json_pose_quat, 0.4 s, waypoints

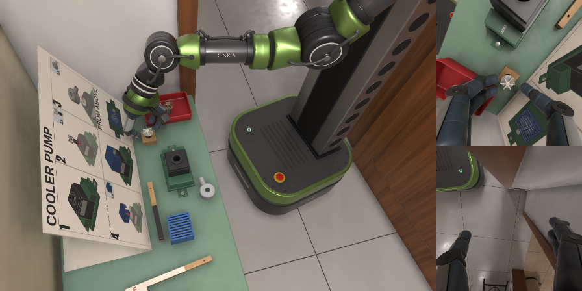R 453 -357 714, 0 0 -100, 100 0 0, 126, tips 0 -75 146, 12 74 147, -12 74 147. L 663 43 839, 0 0 -100, 95 31 0, 37, tips 0 27 145, 12 -27 146, -12 -27 146. Camera 780 554 1624, -29 -42 -86, -89 45 8
{"right": {"position": [0.453, -0.357, 0.714], "rotation": [0.001, -0.707, -0.707, 0.000], "gripper": 0.126, "thumb": [0.000, -0.075, 0.146], "index": [0.012, 0.074, 0.147], "middle": [-0.012, 0.074, 0.147]}, "left": {"position": [0.663, 0.043, 0.839], "rotation": [0.000, 0.588, 0.809, 0.001], "gripper": 0.037, "thumb": [0.000, 0.027, 0.145], "index": [0.012, -0.027, 0.146], "middle": [-0.012, -0.027, 0.146]}}

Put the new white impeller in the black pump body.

{"right": {"rotation": [0.000, -0.707, -0.707, 0.000]}, "left": {"position": [0.663, 0.043, 0.829], "rotation": [0.001, 0.587, 0.809, 0.001], "gripper": 0.036, "index": [0.012, -0.027, 0.147], "middle": [-0.012, -0.026, 0.146]}}
